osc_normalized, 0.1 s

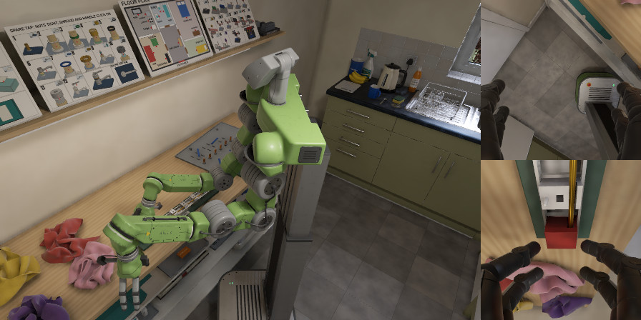R 581 46 936, 32 32 -89, -76 65 -4, 47, tips 18 -31 147, 18 32 147, -18 31 147, -18 -31 147. L 480 423 1146, 0 0 -100, 0 -100 0, 126, tips 18 74 147, 18 -74 147, -18 -74 147, -18 74 147. Base. Camera 225 993 2068, -6 -80 -60, -100 4 5

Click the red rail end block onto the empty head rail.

[0.000, 0.000, 0.000, 0.000, 0.000, 0.000, 0.38, 0.000, 0.012, 0.000, 0.000, -0.011, 0.000, 0.000, -0.010, 0.000, 0.000, 0.010, 0.000, 0.000, 0.000, 0.000, 0.000, 0.000, 0.000, -1.00, 0.000, 0.000, 0.000, 0.000, 0.000, 0.000, 0.000, 0.000, 0.000, 0.000, 0.000, 0.000, 0.000, 0.000, 0.000]
